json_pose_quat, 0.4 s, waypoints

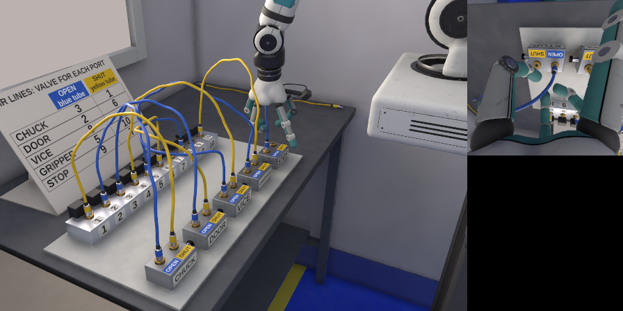R 459 -50 975, 2 -14 -99, 81 59 -7, 28, tips 0 -23 133, 112 -37 130, 13 17 133, -13 18 132, -113 -37 128. Base. Camera 54 900 1442, 42 -77 -47, -88 -47 -1
{"arm": {"position": [0.459, -0.050, 0.975], "rotation": [0.043, 0.450, 0.890, -0.060], "gripper": 0.028, "thumb": [0.000, -0.023, 0.133], "index": [0.112, -0.037, 0.130], "middle": [0.013, 0.017, 0.133], "ring": [-0.013, 0.018, 0.132], "little": [-0.113, -0.037, 0.128]}, "base": [0.000, 0.000, 0.000]}

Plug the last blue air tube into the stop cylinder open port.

{"arm": {"position": [0.463, -0.083, 0.998], "rotation": [-0.015, 0.449, 0.893, 0.035], "thumb": [0.000, -0.022, 0.133], "index": [0.113, -0.037, 0.129], "little": [-0.113, -0.037, 0.129]}}
